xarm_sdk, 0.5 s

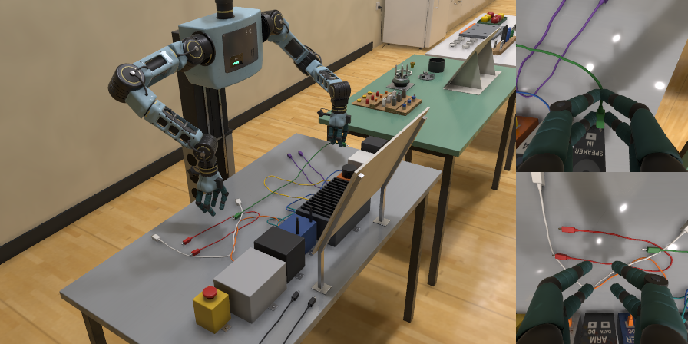R 301 -421 120, 0 0 -100, 0 100 0, 25, tips 19 -20 131, 19 21 131, -19 20 131, -19 -21 131. L 389 246 102, -1 0 -100, -14 99 0, 0, tips 19 3 130, 19 -7 131, -19 -13 131, -19 9 130. Base. Camera 1325 -1434 1051, -55 68 -49, 79 61 -6
right.set_servo_cartesian([300.9, -421.2, 120.2, 179.9, 0.1, -179.9])
right.set_gripper_position(191)
right.move_thumb(19.0, -20.5, 131.2)
right.move_index(18.6, 20.8, 130.9)
right.move_middle(-18.6, 20.4, 131.3)
right.move_ring(-18.6, -20.8, 131.1)
left.set_servo_cartesian([388.8, 246.0, 102.1, -180.0, -0.7, -171.8])
left.set_gripper_position(0)
left.move_thumb(18.8, 3.1, 130.4)
left.move_index(18.6, -6.9, 130.9)
left.move_middle(-18.6, -13.0, 131.0)
left.move_ring(-18.6, 9.0, 130.3)
base.move(0.0, 0.0, 0.0)

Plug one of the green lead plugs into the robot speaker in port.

right.set_servo_cartesian([300.5, -421.5, 120.0, 179.8, 0.1, -179.9])
right.set_gripper_position(190)
right.move_thumb(19.0, -20.2, 131.3)
right.move_index(18.6, 20.5, 130.9)
right.move_middle(-18.6, 20.4, 131.2)
right.move_ring(-18.6, -20.8, 131.0)
left.set_servo_cartesian([443.7, 238.2, 47.3, -180.0, 0.4, -179.5])
left.move_thumb(18.5, -26.6, 108.5)
left.move_index(18.6, 35.0, 94.2)
left.move_middle(-18.6, 29.3, 98.4)
left.move_ring(-18.6, -32.2, 96.6)
base.move(0.1, 0.0, 0.0)
